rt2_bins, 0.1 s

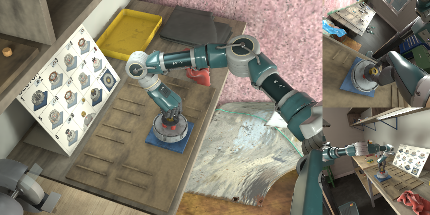R 521 -319 117, -1 0 -100, -99 13 1, 8, tips 16 32 124, 16 65 125, 6 44 63, -10 42 56, -22 42 51. Base. Camera 245 504 1084, 24 -64 -73, -94 -35 0

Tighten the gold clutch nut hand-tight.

0 128 128 128 128 129 87 255 128 128 128 128 128 128 128 128 128 128 128 128 128 128 128 128 128 128
